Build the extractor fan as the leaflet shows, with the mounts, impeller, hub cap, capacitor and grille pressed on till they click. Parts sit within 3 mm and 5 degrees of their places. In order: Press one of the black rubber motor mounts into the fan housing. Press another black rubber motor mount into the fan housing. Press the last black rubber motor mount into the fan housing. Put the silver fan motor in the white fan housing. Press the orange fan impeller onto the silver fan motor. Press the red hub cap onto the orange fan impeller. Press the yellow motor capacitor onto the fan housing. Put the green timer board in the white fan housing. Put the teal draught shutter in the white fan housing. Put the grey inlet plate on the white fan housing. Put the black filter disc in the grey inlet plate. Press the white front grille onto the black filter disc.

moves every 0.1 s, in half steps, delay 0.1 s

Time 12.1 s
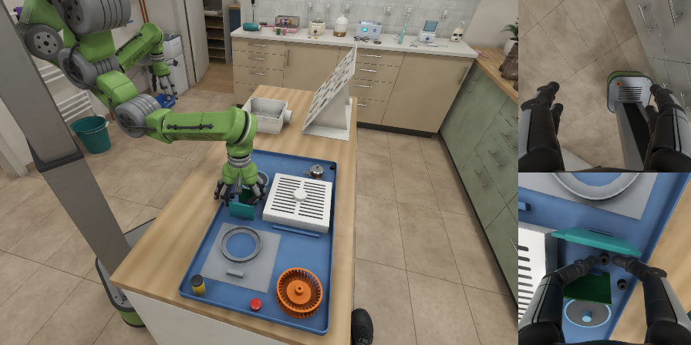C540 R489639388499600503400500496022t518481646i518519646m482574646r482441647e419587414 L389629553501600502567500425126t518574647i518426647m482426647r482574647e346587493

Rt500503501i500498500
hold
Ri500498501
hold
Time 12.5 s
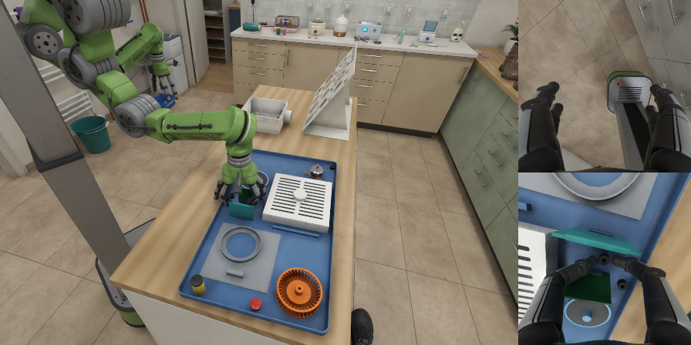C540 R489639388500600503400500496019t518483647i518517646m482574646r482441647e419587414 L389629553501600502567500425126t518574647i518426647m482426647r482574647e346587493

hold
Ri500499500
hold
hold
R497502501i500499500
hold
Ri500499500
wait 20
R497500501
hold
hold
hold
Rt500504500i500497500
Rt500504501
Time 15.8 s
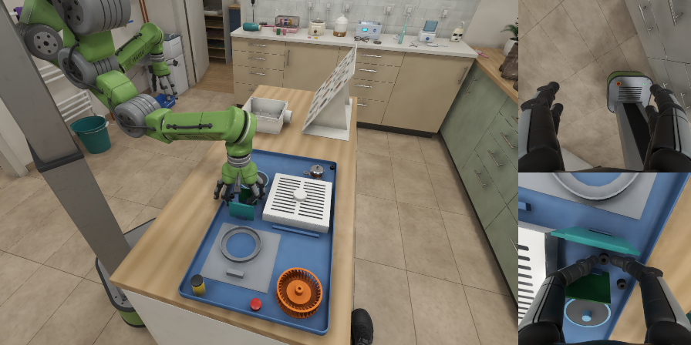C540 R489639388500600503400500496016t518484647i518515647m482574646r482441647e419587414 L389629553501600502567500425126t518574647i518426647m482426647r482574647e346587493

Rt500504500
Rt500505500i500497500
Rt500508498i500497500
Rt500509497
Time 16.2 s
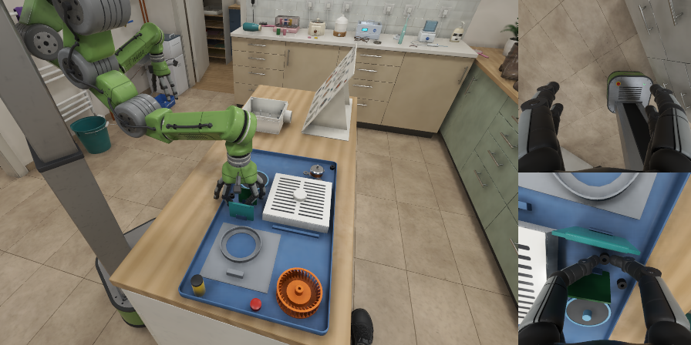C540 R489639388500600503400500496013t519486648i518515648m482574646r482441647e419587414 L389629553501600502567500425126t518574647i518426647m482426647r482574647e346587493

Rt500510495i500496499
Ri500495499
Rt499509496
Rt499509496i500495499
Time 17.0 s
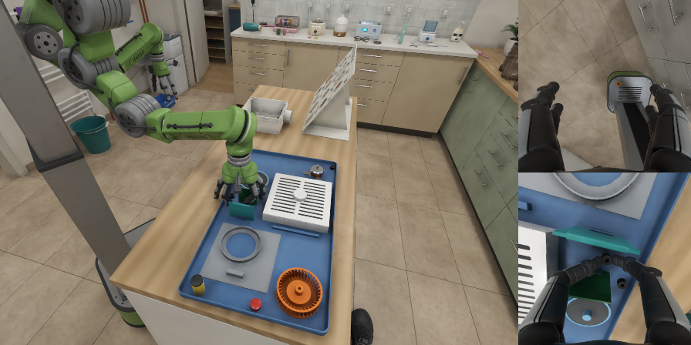C540 R489639388499600503400500496011t518491646i518517648m482574646r482441647e419587414 L389629553501600502567500425126t518574647i518426647m482426647r482574647e346587493

hold
Rt500497499i500502499
hold
Rt500497499i500502500
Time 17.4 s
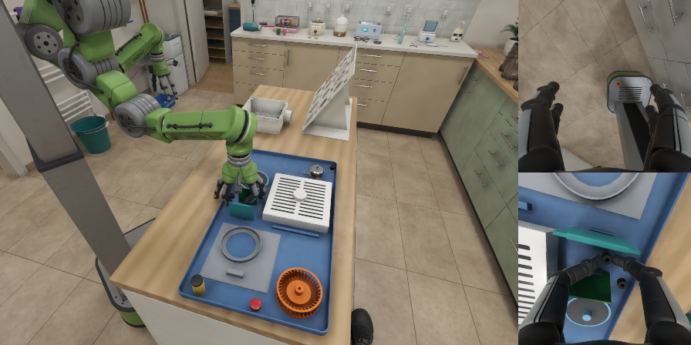C540 R489639388499600503400499496013t518489646i518518648m482574646r482441647e419587414 L389629553501600502567500425126t518574647i518426647m482426647r482574647e346587493

Rt500497499
Rt500497499
Rt500494501
hold
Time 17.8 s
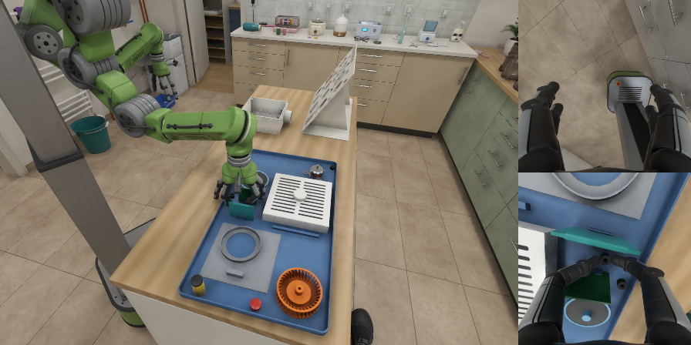C540 R489639388499600503400499496017t518485645i518517647m482574646r482441647e419587414 L389629553501600502567500425126t518574647i518426647m482426647r482574647e346587493

R498500499
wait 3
R497500498
R496500500
R496500500
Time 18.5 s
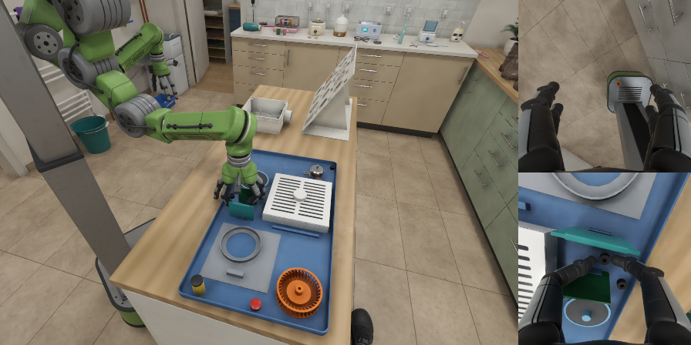C540 R489639388499600503400499496021t518481646i518517647m482574646r482441647e419587414 L389629553501600502567500425126t518574647i518426647m482426647r482574647e346587493

hold
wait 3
Rt500503501i500502499
Ri500497500
Rt500503501
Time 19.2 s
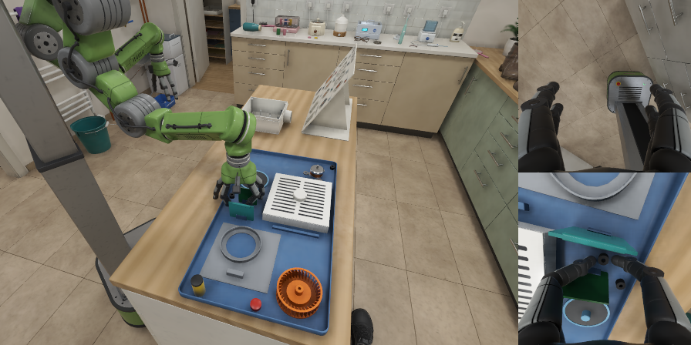C540 R489639388499600503400499496020t518481647i518518647m482574646r482441647e419587414 L389629553501600502567500425126t518574647i518426647m482426647r482574647e346587493

Rt500504501i500497501
hold
Rt500504500
Rt500506499i500498500
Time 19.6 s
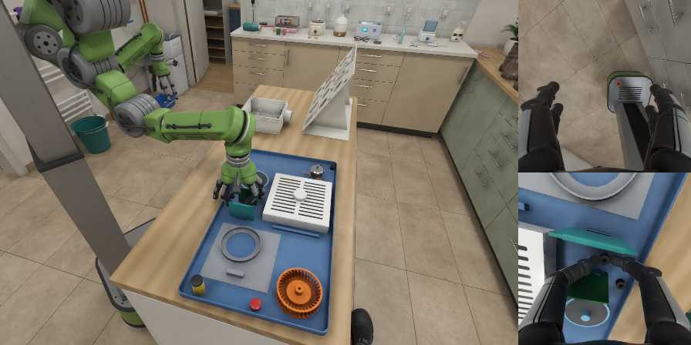C540 R489639388499600503400500496014t518486648i518516648m482574646r482441647e419587414 L389629553501600502567500425126t518574647i518426647m482426647r482574647e346587493

Rt500508498
Rt500510496
Rt500510496
hold
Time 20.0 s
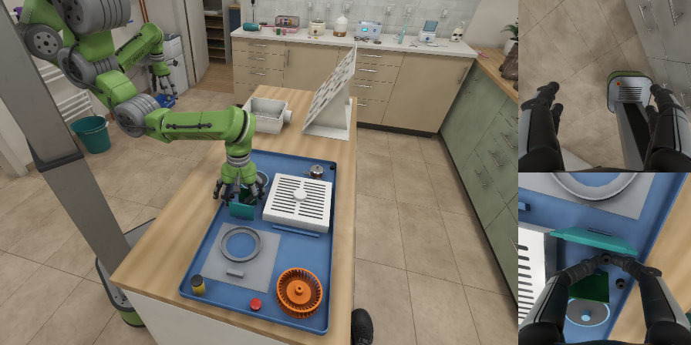C540 R489639388499600503400500496011t518491647i518517648m482574646r482441647e419587414 L389629553501600502567500425126t518574647i518426647m482426647r482574647e346587493

Rt500507496
Rt500505496
Rt500504497
Rt500502498
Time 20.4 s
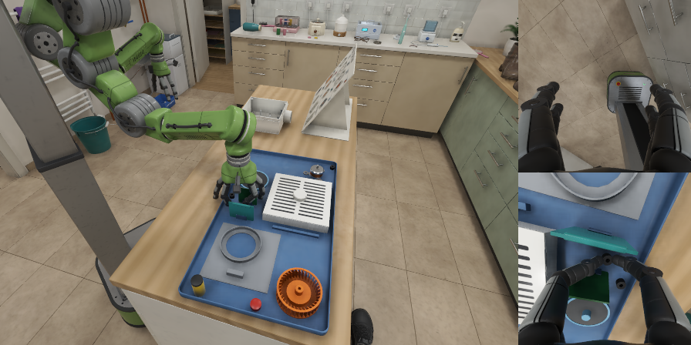C540 R489639388499600503400500496011t518491645i518518649m482574646r482441647e419586414 L389629553501600502567500425126t518574647i518426647m482426647r482574647e346587493

R498500499t500502500
R498486499t500499501
R498468499t500502501
R498446499
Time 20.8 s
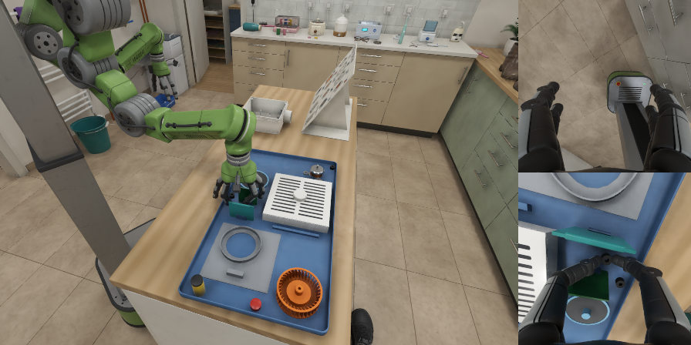C540 R489636388499600503400500496013t518489647i518517649m482574646r482441647e419585414 L389629553501600502567500425126t518574647i518426647m482426647r482574647e346587493

R497432501t500505500
R497436501t500505499
R497452501t500505498
R498474499t500504497
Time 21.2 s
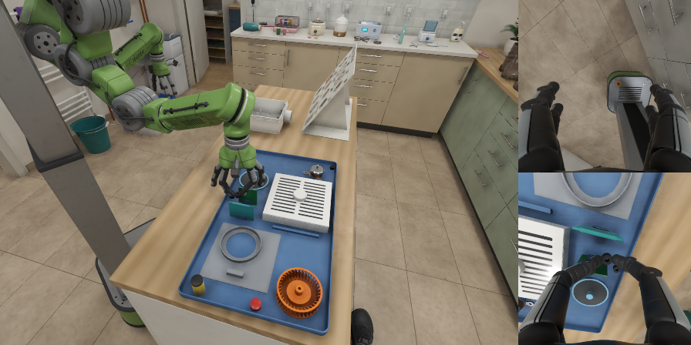C540 R488624388500600503400500496012t518491648i518518649m482574646r482441647e420580414 L389629553501600502567500425126t518574647i518426647m482426647r482574647e346587493

hold
hold
hold
R514490519502504501500t500499500i500493497m500498500r500501499
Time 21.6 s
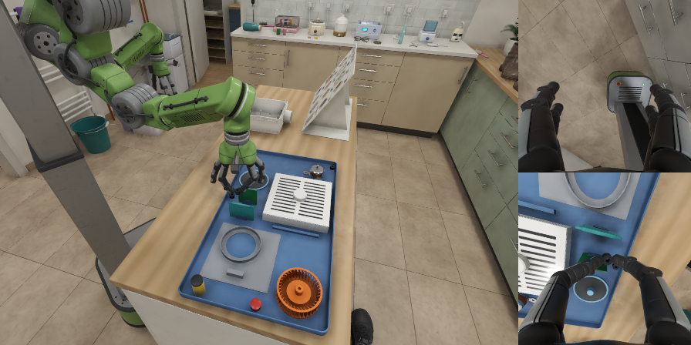C540 R489623388499600503400500496012t518491646i518519649m482574646r482441647e420579414 L389629553501600502567500425126t518574647i518426647m482426647r482574647e346587493

R532484539502510501500m500495500r500504499
R542486567501518503500m500495500r500504500
R542496591501524503500t500501500i500496499m500495500r500506500e524498511
R532498606501526503500i500497499m500495500r500506500e514498516
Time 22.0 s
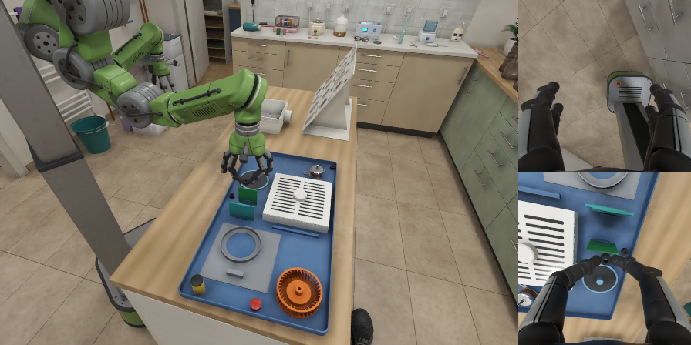C540 R497621400498600503400498508012t518488647i518516648m482568647r482446647e425578414 L389629553501600502567500425126t518574647i518426647m482426647r482574647e346587493

R517496611501528503500m500495500r500505500e507494519
R507496611501528503500m500496500r500506500e504490519 Le500500500
R504496612502528504500m500496500r500506500e509494520
R506496613503526502500m500496500r500505500e516500520
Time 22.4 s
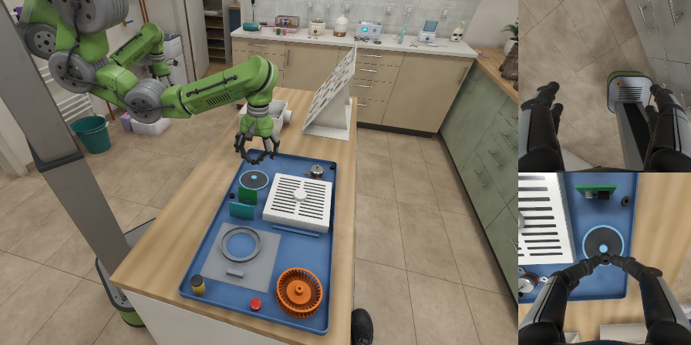C540 R500620423496600503404495527013t518488647i518516648m482562647r482453646e427577418 L389629554501600502567500425126t518574647i518426647m482426647r482574647e346587493

R506494613503526502500m500496500r500505500e518498521
R504494612505528503500m500496500r500505500e520500525
R502496613505528503500m500496500r500505500e525502528
R502498613505528503500m500496500r500505500e526500531
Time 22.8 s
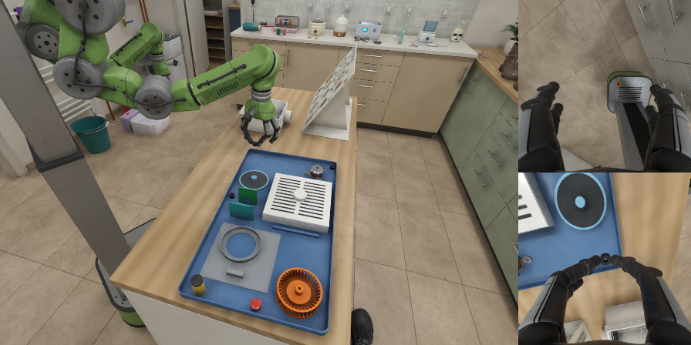C540 R502620446494600506411492545013t518488647i518516648m482557647r482459646e432577423 L389629553501600502567500425126t518574647i518426647m482426647r482574647e346588493

R501496614503526502500m500496500r500505500
R501494614503526502500m500495500r500505500
R502496615505528503500m500495500r500505500
R503496614506528502500m500495500r500505500
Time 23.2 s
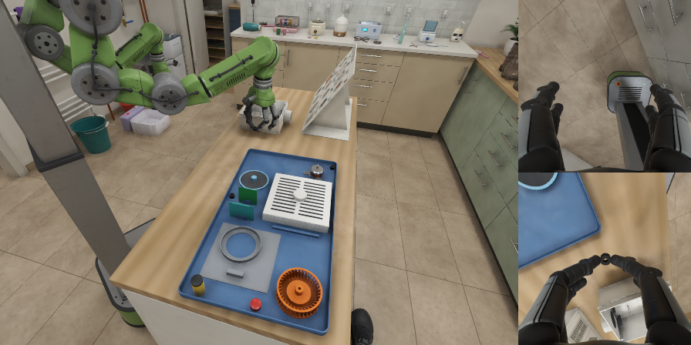C540 R503619470493599508422490561013t518488647i518516648m482552647r482464646e438577431 L389629553501600502567500425126t518574647i518426647m482426647r482574647e346588493

R502496613506528502500m500495500r500505500
R502494613506528502500m500495500r500505500
R502494613506528502500m500495500r500505500
R503494614506526502500m500495500r500505500
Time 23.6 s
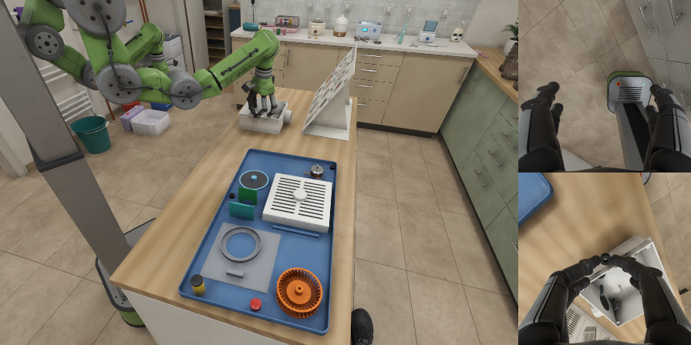C540 R504619493493599512435487575013t518488647i518516648m482546647r482470646e445578443 L389629554501600502567500425126t518574647i518426647m482426647r482574647e346588493

R504494609504526500500m500495500r500505500
R504494590504522500500m500495500r500505500
R502496568504518500500m500495500r500505500
R501498536m500495500r500505500
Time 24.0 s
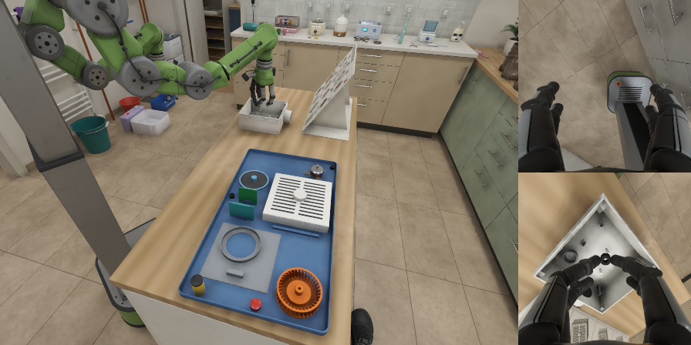C540 R505618511494599514447485583013t518488647i518516648m482541647r482475646e450576452 L389629554501600502567500425126t518574647i518426647m482426647r482574647e346588493

Rm500495500r500505500
Rm500495500r500505500
Rm500495500r500505500
Rm500495500r500505500
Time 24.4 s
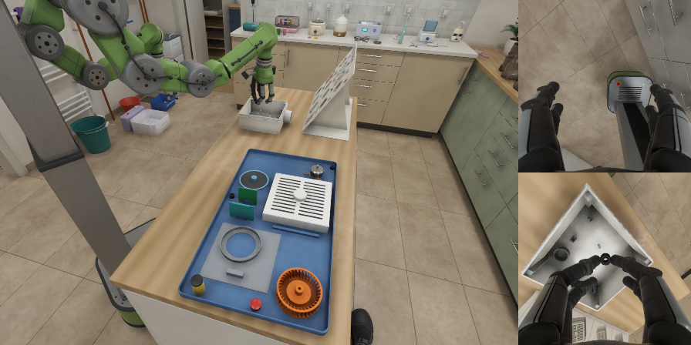C540 R505618514494599515449484585013t518488647i518516648m482536647r482481646e451575454 L388629554501600502567500425126t518574647i518426647m482426647r482574647e345588493

Rm500495500r500505500
Rm500495500r500505500
R501498498m500495500r500505500
Rm500495500r500505500
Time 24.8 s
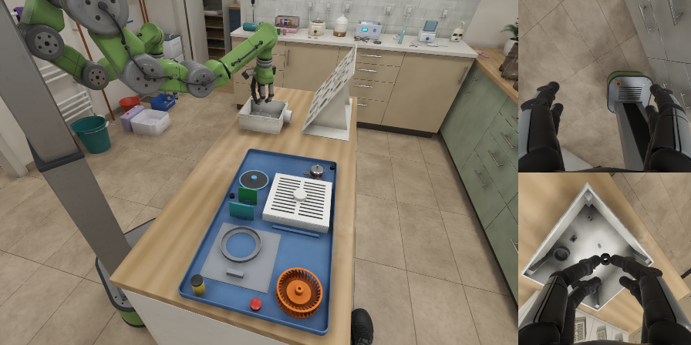C540 R505618514495599515449484585013t518488647i518516648m482529647r482488647e451575454 L389629554501600502567500425126t518574647i518426647m482426647r482574647e346588493

Rm500495500r500505500
Rm500495500r500505500
Rm500495500r500505500
Rm500495500r500504500
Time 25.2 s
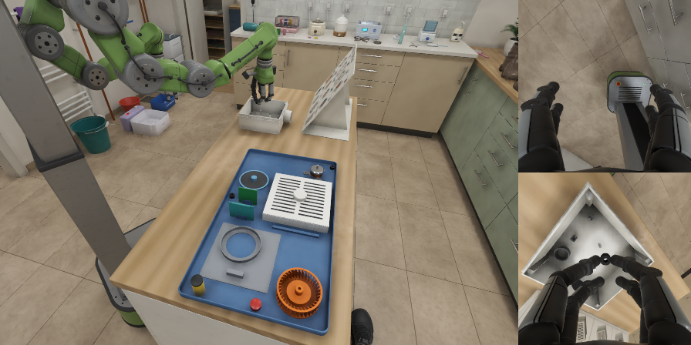C540 R505618514495599515449484585013t518488647i518516648m482523647r482493647e451575454 L389629554501600502567500425126t518574647i518426647m482426647r482574647e346588493

Rm500495500
Rm500495500
Rm500495500
Rm500495500
